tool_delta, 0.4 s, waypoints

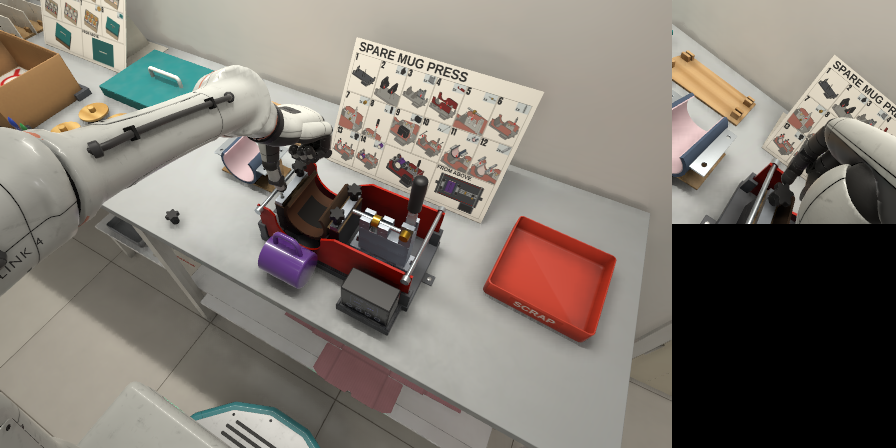R -97 575 554, 0 100 0, 49 0 87, 45, tips 21 21 176, 21 112 178, 9 62 105, -14 57 93, -30 56 85. Base. Camera 730, -1 81 58, 100 2 0

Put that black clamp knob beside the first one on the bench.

R499505500500500484490t500508500i500492500m500500500r500500500l500501499 B500500500
